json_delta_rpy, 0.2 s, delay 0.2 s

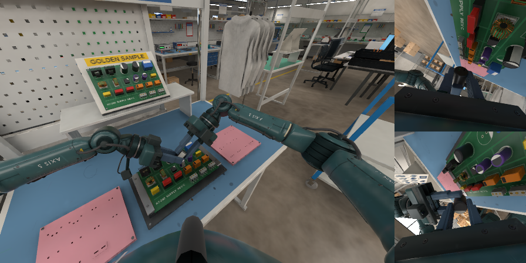R 420 38 144, -45 66 -60, 4 -65 -76, 29. L 410 57 132, 16 -81 -57, 89 37 -27, 28. Base. Camera 115 -3 480, 78 -2 -63, -3 -100 0

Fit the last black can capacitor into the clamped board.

{"right": {"grip": 0.00}, "left": {"grip": 0.38}}
